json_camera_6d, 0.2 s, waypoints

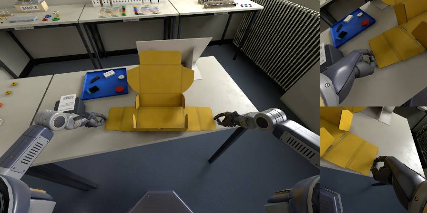R 303 110 675, -27 70 66, 2 -68 73, 0, tips 33 79 95, 27 111 121, 5 40 64, -10 38 59, -22 37 55. L -299 112 674, 27 71 66, 2 68 -74, 0, tips 33 -78 94, 27 -111 121, 5 -40 64, -10 -38 58, -22 -37 54. Base. Head 0 52. Camera 1463, 0 -62 -78
{"right": {"position": [0.303, 0.110, 0.675], "rotation": [-0.964, -0.206, -0.169, 0.017, -0.679, 0.734], "gripper": 0.000, "thumb": [0.033, 0.079, 0.095], "index": [0.027, 0.111, 0.121], "middle": [0.005, 0.040, 0.064], "ring": [-0.010, 0.038, 0.059], "little": [-0.022, 0.037, 0.055]}, "left": {"position": [-0.299, 0.112, 0.674], "rotation": [0.963, -0.211, -0.168, 0.020, 0.677, -0.736], "gripper": 0.000, "thumb": [0.033, -0.078, 0.094], "index": [0.027, -0.111, 0.121], "middle": [0.005, -0.040, 0.064], "ring": [-0.010, -0.038, 0.058], "little": [-0.022, -0.037, 0.054]}, "base": [0.000, 0.000, 0.000], "head": [0.002, 0.901]}

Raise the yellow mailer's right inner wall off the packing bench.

{"right": {"position": [0.302, 0.111, 0.678], "rotation": [-0.915, -0.289, -0.281, -0.016, -0.672, 0.741], "gripper": 0.000, "thumb": [0.032, 0.078, 0.094], "index": [0.030, 0.109, 0.122], "middle": [0.005, 0.040, 0.064], "ring": [-0.010, 0.038, 0.058], "little": [-0.022, 0.037, 0.055]}, "left": {"position": [-0.298, 0.114, 0.676], "rotation": [0.914, -0.293, -0.280, -0.013, 0.669, -0.743], "gripper": 0.000, "thumb": [0.033, -0.079, 0.094], "index": [0.031, -0.108, 0.122], "middle": [0.005, -0.040, 0.064], "ring": [-0.010, -0.038, 0.058], "little": [-0.021, -0.038, 0.054]}, "base": [0.000, 0.000, 0.000], "head": [0.004, 0.898]}
